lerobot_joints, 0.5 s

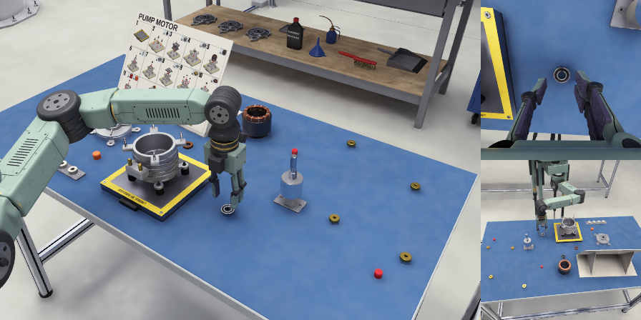R joints -11 101 82 94 79 97 -72, 652 -318 61, 0 0 -100, -21 -98 0, 47. Torso joints 618. Base. Camera -122 -608 796, 75 25 -61, 31 -95 0
{"j1.pos": -11.1, "j2.pos": 100.6, "j3.pos": 82.3, "j4.pos": 93.7, "j5.pos": 79.0, "j6.pos": 96.7, "j7.pos": -71.7, "grip.pos": 40, "t1.pos": 617.8, "forward.pos": 0.0, "left.pos": 0.0, "turn_left.pos": 0.0}

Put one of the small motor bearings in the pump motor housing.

{"j1.pos": -11.1, "j2.pos": 98.5, "j3.pos": 84.8, "j4.pos": 94.7, "j5.pos": 81.2, "j6.pos": 94.3, "j7.pos": -72.2, "grip.pos": 40, "t1.pos": 617.8, "forward.pos": -0.1, "left.pos": 0.1, "turn_left.pos": 0.0}
